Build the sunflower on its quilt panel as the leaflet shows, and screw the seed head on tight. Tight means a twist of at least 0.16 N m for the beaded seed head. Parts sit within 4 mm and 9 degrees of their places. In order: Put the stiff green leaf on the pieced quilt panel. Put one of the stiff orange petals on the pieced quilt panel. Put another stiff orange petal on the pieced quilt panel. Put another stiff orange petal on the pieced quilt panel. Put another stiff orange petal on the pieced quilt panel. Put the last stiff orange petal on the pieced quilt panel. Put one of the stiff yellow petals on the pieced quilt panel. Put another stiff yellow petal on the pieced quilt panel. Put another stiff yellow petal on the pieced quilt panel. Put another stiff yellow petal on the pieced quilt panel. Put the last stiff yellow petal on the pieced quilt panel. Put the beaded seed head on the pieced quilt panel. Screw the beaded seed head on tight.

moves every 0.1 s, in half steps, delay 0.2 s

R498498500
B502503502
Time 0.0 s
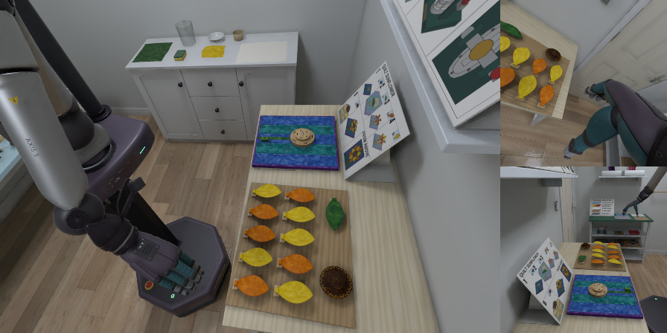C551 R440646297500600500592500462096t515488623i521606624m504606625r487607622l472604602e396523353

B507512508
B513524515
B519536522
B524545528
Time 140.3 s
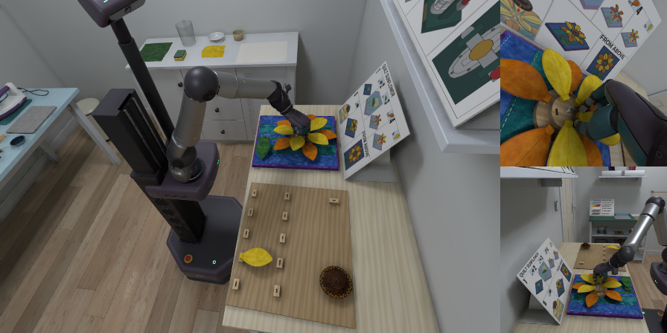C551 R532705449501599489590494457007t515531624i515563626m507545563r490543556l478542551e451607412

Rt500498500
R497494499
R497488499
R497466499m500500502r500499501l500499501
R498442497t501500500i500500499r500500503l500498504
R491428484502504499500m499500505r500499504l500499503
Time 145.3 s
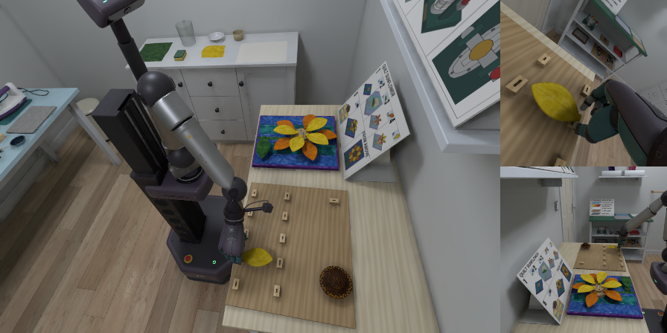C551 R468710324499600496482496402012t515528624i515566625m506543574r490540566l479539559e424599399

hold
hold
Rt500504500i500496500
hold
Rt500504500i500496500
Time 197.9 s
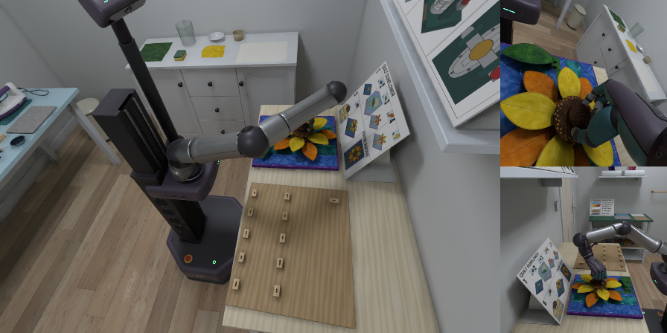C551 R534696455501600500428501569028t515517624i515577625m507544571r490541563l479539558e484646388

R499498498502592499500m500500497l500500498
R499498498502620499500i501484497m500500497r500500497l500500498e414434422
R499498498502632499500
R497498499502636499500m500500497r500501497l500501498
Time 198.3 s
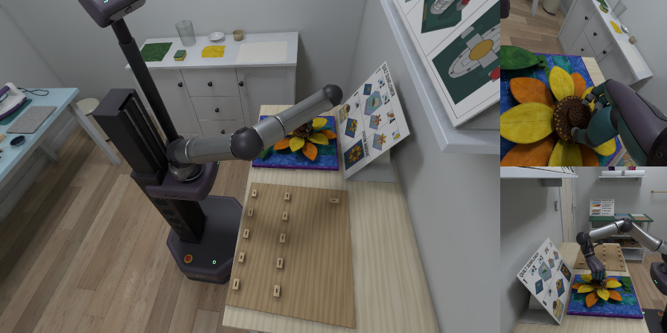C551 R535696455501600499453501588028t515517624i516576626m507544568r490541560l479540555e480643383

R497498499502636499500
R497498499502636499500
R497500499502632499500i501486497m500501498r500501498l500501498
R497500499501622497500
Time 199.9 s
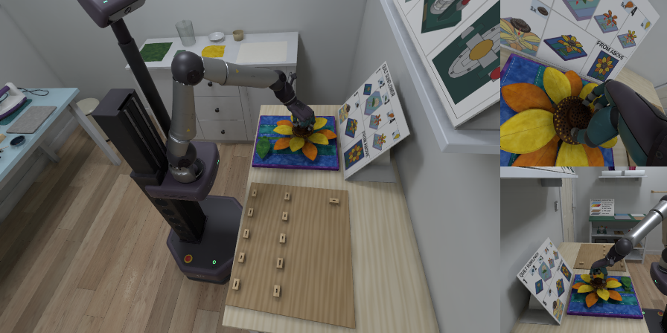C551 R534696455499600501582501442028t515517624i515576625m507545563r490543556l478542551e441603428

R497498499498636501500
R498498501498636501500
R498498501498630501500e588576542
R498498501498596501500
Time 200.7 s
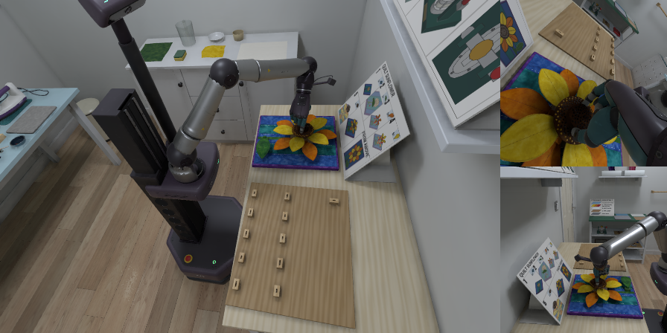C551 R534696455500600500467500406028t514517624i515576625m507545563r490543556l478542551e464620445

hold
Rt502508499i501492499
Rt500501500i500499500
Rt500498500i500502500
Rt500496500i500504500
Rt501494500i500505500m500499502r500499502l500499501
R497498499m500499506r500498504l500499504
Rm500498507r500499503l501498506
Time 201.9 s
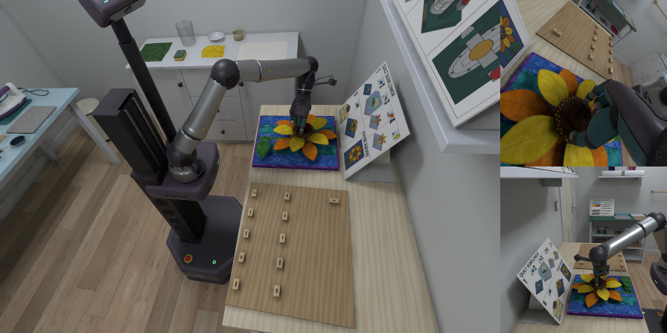C551 R535696455500600500466500406037t515510624i514583625m507543570r490541561l478539556e465621445

R496492498500378500500r500500502
R496492498500368500500l501500501
R497494499500364500500l501500501
R497494499500364500500
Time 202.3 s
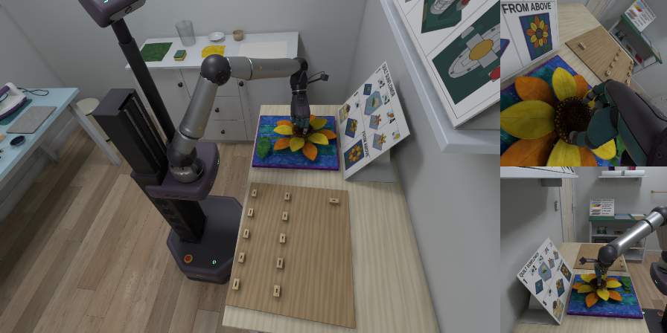C551 R535696455500600501510501401037t515511624i515583625m507544574r490541565l478539558e456613441

R497494499499364498500l500500501
R495492498501368497500
R495494498501378497500
R496496498501388497500
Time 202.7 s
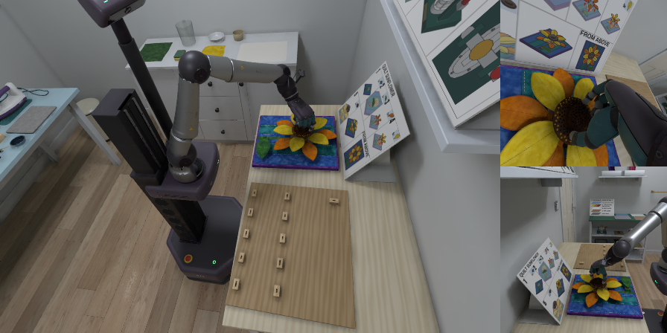C551 R535695455498600500577501437037t515511624i515583625m507544574r490541566l479539559e443604431

R499498498501398497500
R501496497502404499500e507500423
R500496496502408499500
R500496496502406499500
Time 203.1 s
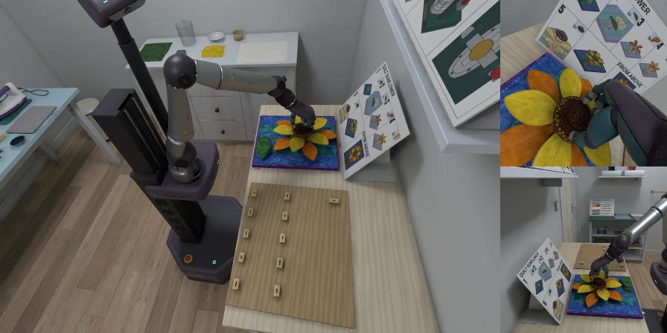C551 R534695455498600499600502499037t515511624i515583625m507544574r490541566l478539559e436601420

R501496497503402498500
R499494498504396500500e570562352
R501494497504384500500
R500494496504374500500
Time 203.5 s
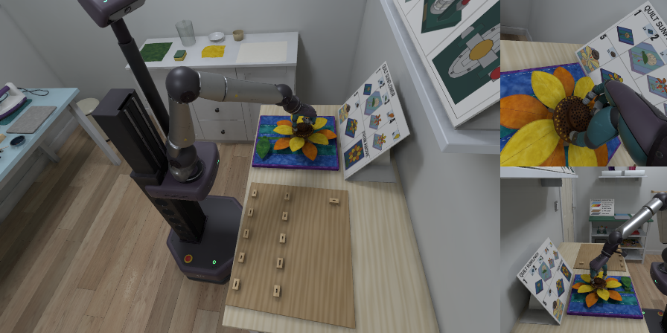C551 R534696455499600497586503551037t515511624i515583625m507544574r490541566l478539559e442603404

R500496496504368500500
R500498496505366502500
R498502497504366502500
R498504497504364502500
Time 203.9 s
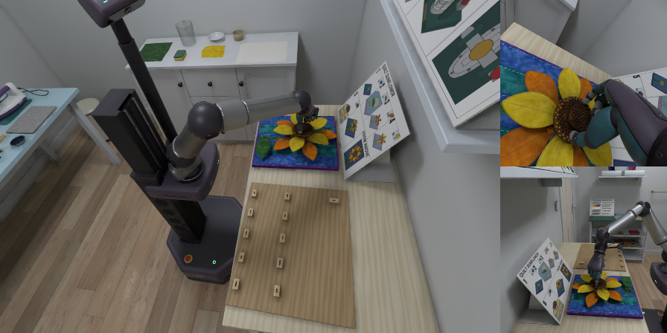C551 R534695455500600497533502594037t515511624i515583625m507544574r490541566l478539559e457619382

R498506497501364502500
R498506497501378502500
R499504498499416503500
R497500499
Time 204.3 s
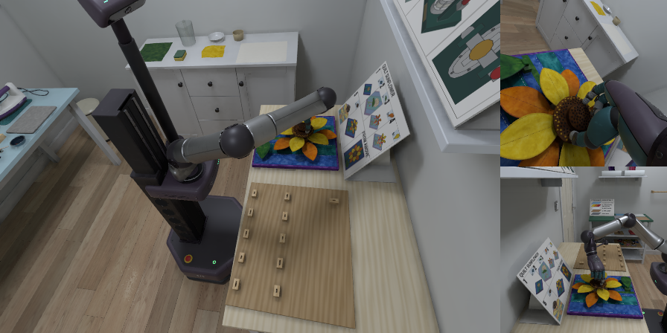C551 R534696454502600499457501590037t515511624i515583625m507544574r490541566l478539559e476637382

R496498498499484503500
Rt501504500i500495500
hold
Rt500504500i500495500
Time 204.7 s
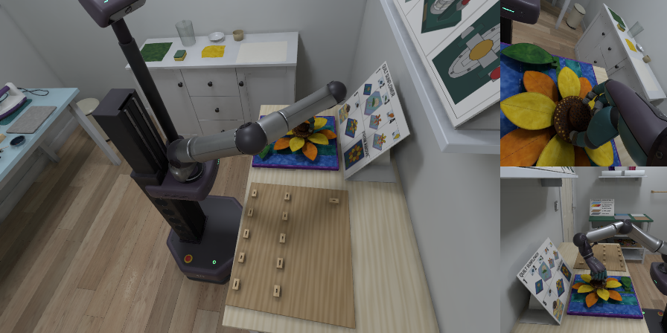C551 R534696455501600500428501569037t515511624i515583625m507544574r490541566l478539559e483643390

Rt500504500i500495500
Rt500504500i500501500
Rt500499500i500501500
Rt500504500i500495500
Rt501509499i501489499m500500497r500500498l501500498
Rt501514498i501484498r500500497
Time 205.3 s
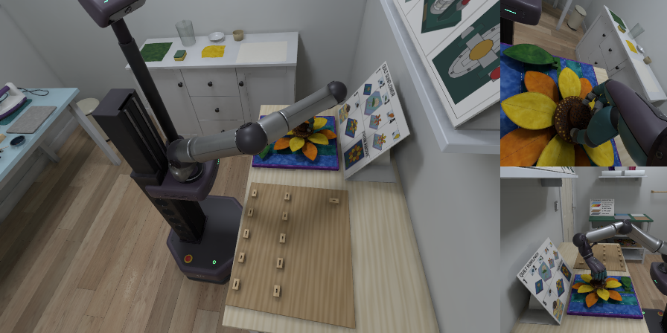C551 R534696454500600500428500569030t515516625i515578625m507544574r490541566l478539559e484644390

Ri501486498m500500497l501500497
R499498498500514500500t500515497i501484497m500500497r500500497
R499500498500552500500t501515497m500500497r500500497l501500498
R499500498500592500500m500500497l500500498
R499498498500620500500m500500497r500500497l500500498
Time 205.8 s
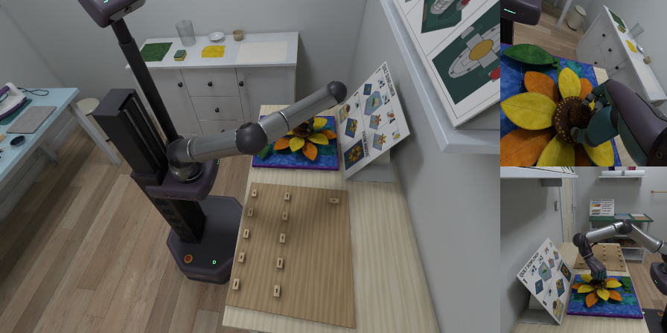C551 R534696455500600500429500570028t515517624i515576625m507544570r490541562l479539556e483644390

R499498498502632499500e398412443
R499498498502636499500m500500497r500501497l500501498
R499498498501636497500
R499498498501636497500
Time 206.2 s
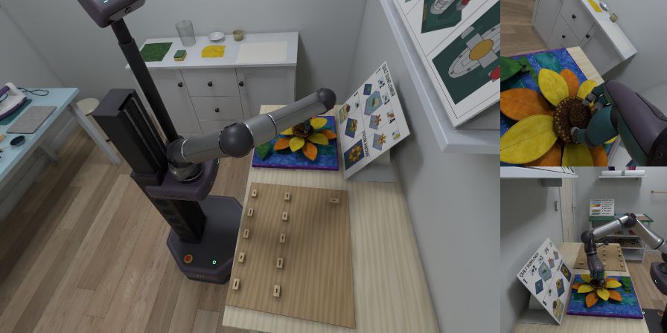C551 R534696455500600499480501598028t516517624i515576625m507544567r490540559l479540554e471633380

R498498497499632498500t500515498m500501498r500501498l500501498
R498500497501620497500
R498500497501608497500
R498498497501600497500
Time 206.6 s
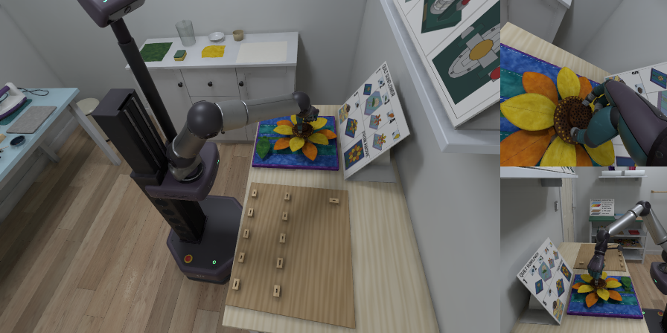C551 R534697455499600499555502584028t515517624i515576625m507544564r490541557l478541552e453613387

R498498497499594498500
R498498497499590498500
R498498497499590498500
R498498497499594498500e488500576
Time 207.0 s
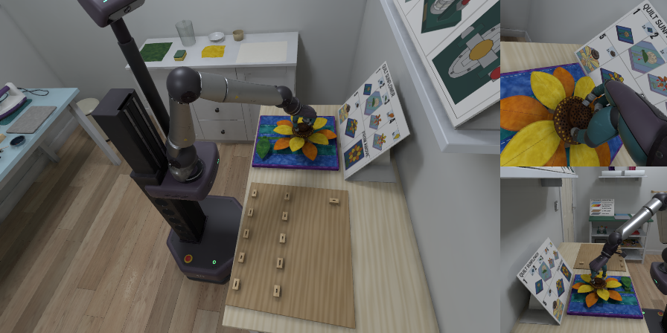C551 R534697455499600500593501538028t515517624i515576625m507545563r490542556l478541551e440602409

R498496497499600498500
R498498497497610499500
R498498497497622499500
R497498499497630499500
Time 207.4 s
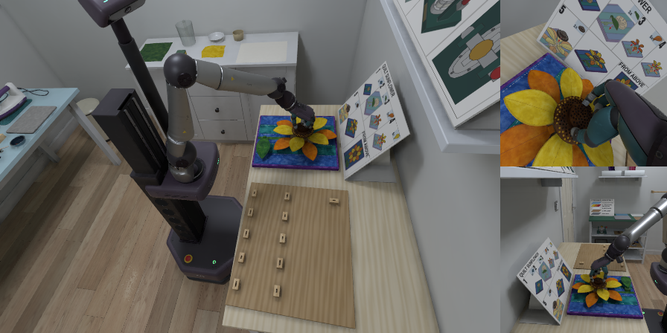C551 R534696455499600501599501485028t515517624i515576625m507545563r490542556l478541551e437601423

R497500499497634499500
R497500499497634499500
R497500499497634499500
R497500499498634501500
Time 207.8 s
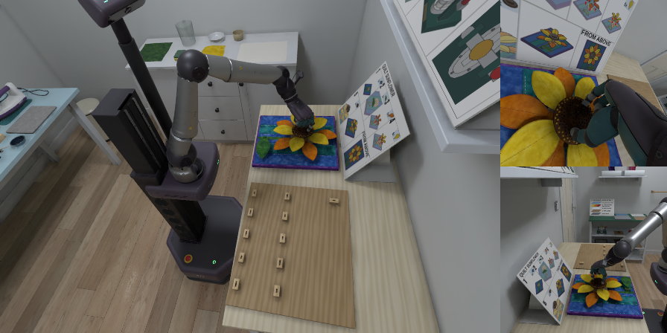C551 R534696455499600501564501423029t515517625i515576625m507545563r490542556l478541551e445605435

R499500498498634501500
R499500498499604503500
R497500499501560502500
hold
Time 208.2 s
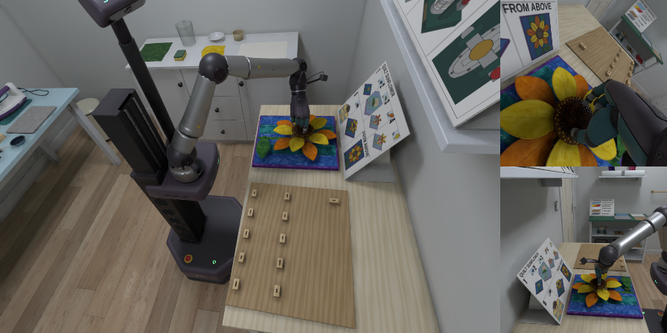C551 R534696455501600500492500400029t514516625i515575625m507545563r490542556l478541551e458616446

hold
R499500498500502500500
hold
hold
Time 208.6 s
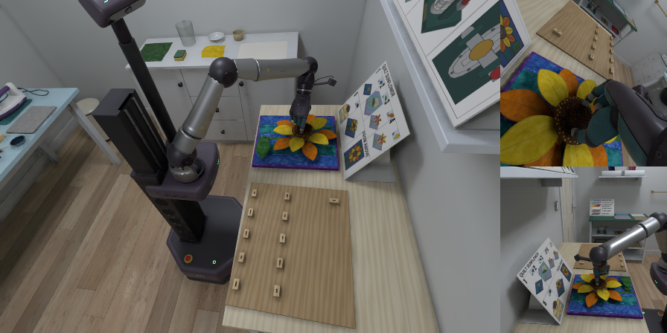C551 R534696455500600500466500406029t514517625i515575625m507545563r490542556l478541551e463621448

Rt501510499i501491499r500501500
Rt500502500i500498500r500501500
Rt500498500i500501500r500499500
Rt500496500i500503500r500499500
Rt500494500i500506500m500500501r500499501l500500501
R497498499t501495500i500506500m500499505r500499504l500499503
Rt501498500i500503500m500498507l501497504
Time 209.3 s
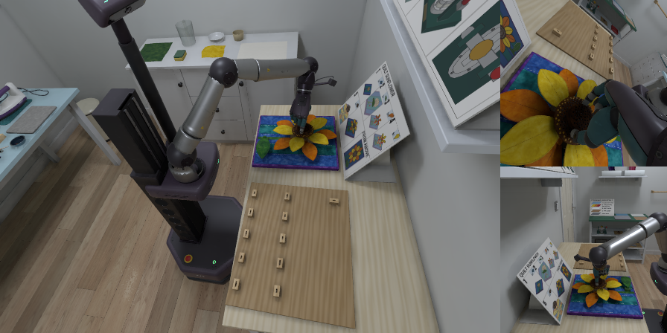C551 R535697455500600500466500406033t514514625i515578625m507545563r490542556l478541551e463621448

Rm500499507r500499506l501498505
R496498498500488500500m500500506
R498496497500448500500r500500504e472470484
R498494497500408500500l500500502
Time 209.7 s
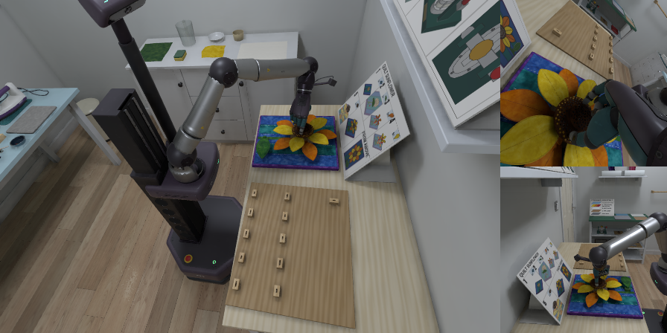C551 R535697455500600500466500406038t515510625i514583625m507543571r491540562l479539556e463621448

R496492498502380499500m500500501r500500502
R497492499500370500500l500500502
R497492502499366498500
R498494501499364498500
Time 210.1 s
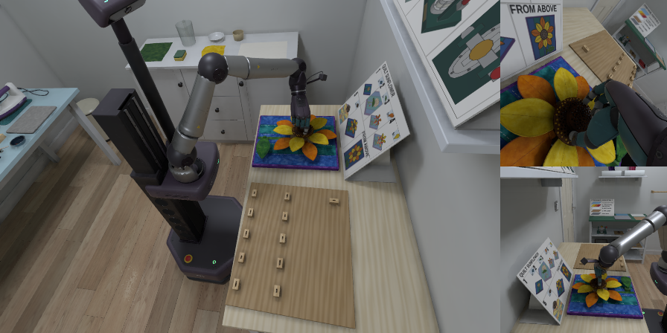C551 R535696454500600501516501401038t515510625i515583625m507543574r491540565l478539558e456614444

R496494500501364497500
R497494499501368497500
R496494500501378497500
R496496500501388497500
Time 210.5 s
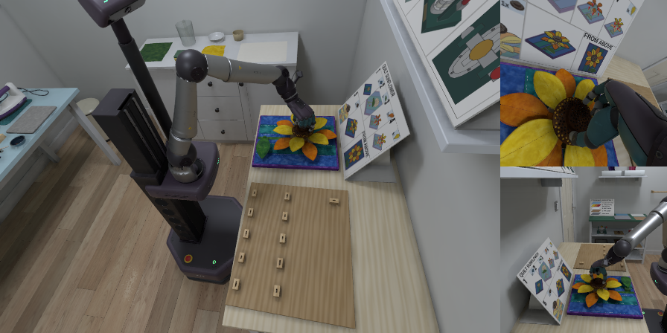C551 R535696455499600500581501441038t515510625i515583625m507543574r491540565l478539559e442604433

R496496498501398497500
R498496497501406497500
R500496496502410499500
R501496497502410499500e533516401
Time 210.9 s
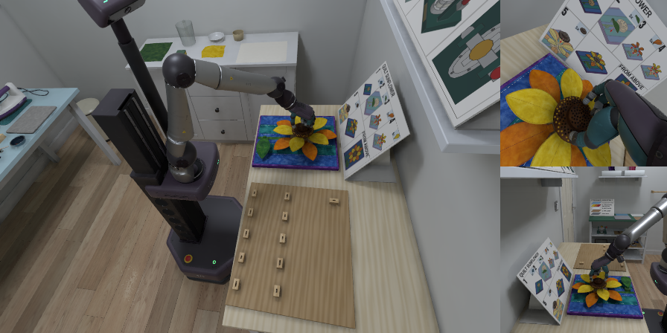C551 R534695455499600499600501502038t515510625i515583625m507543574r491540565l478539559e436600422

R502496496503408498500
R502494496503404498500
R501494497504394500500
R499494498504380500500
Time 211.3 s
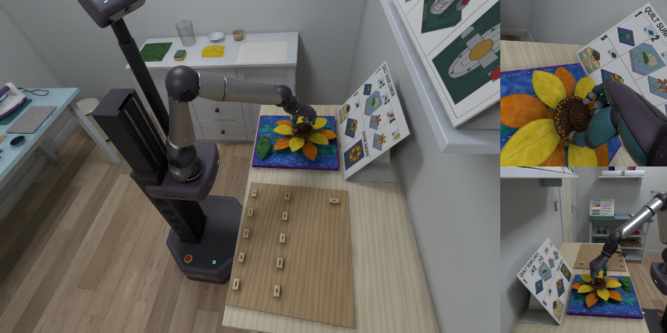C551 R534696455499600498585502552038t515510625i515583625m507543574r491540565l478539559e440602408

R501496497504372500500
R500498496504366500500
R500500496504366500500
R500502496504364502500
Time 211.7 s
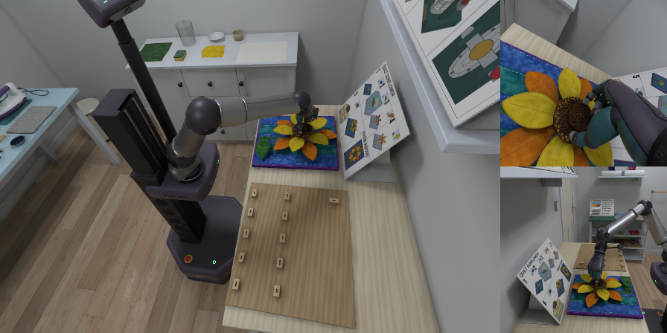C551 R534696455500600498533501594038t515510625i515583625m507543574r491540565l478539559e454615387

R498504497502364503500
R498506497501366502500
R498506497499396503500
R498502497499438503500
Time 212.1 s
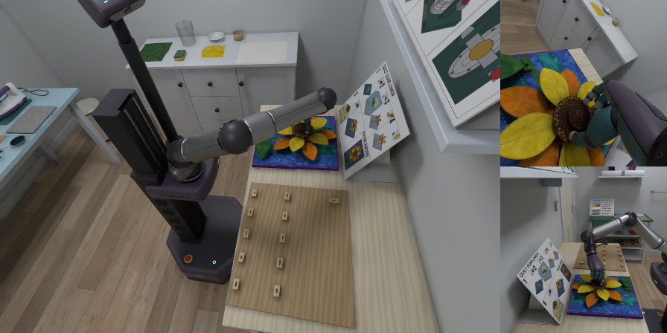C551 R534696454501600500457500590038t515510625i515583625m507543574r491540565l478539559e473633383

hold
Rt500502500i500498500
R497500499t500504500i500495500
Rt500504500
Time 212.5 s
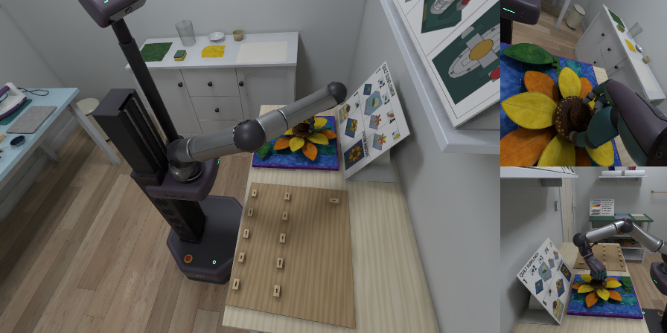C551 R534696454500600500428500569038t515510625i515583625m507543574r491540565l478539559e482641391

Rt500504500i500495500
Rt500504500i501500500
Rt500504500
R499498498500502500500t500504500
R497498499500530500500t500505499i500493499
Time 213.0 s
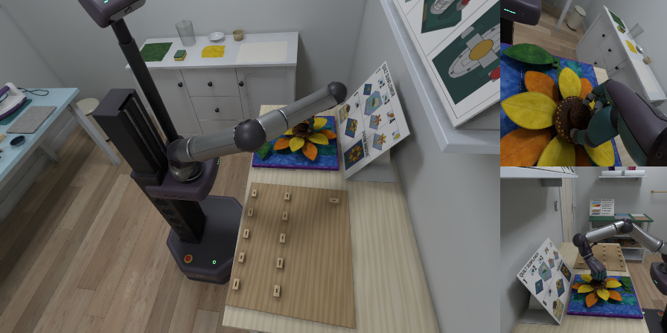C551 R534697454500600500428500569030t515516625i515579625m507543574r491540565l478539559e483642391

R497498499500570500500t501512498i501485498m500500497r500501498l501501498e458468446
R496498498500604500500t502519496i502479496r500500497
R498496497502620499500t502519496m500500497l501500497
R499498498502626499500t502521496i502479496m500500497r499500497l500500498
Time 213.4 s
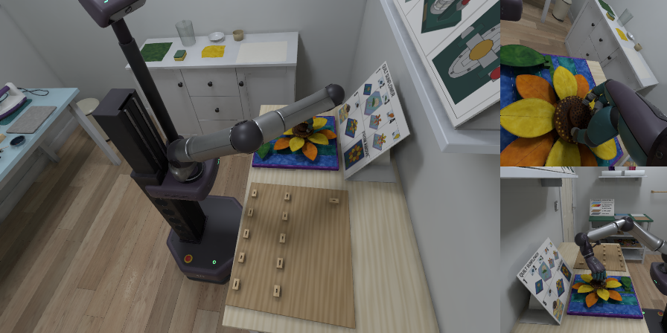C551 R534697454500600499445500584028t515517624i515577625m507543572r491541564l479539558e480639388

R497498499502628499500t502520496m500500497l500500498
R497498499502630499500m500500497r500500497l500500498
R499498498502630499500
R498500497501626497500m500500497r500501497l500501498
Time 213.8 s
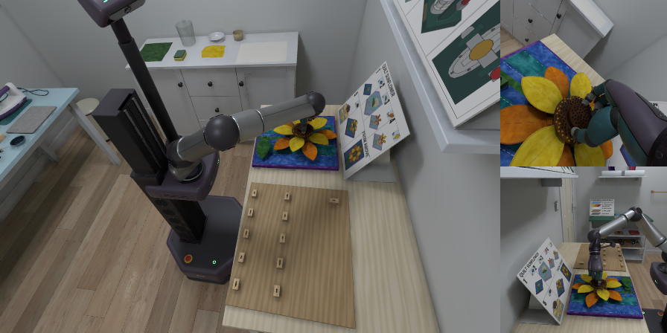C551 R534697455500600499514501599027t515518624i516577625m507543568r490540561l479540555e465626380

R498500497499620498500
R498498497499610498500m500500497r500501498l500501498
R498498497501600497500
R499498498501590497500m500501498r500501498l500501498
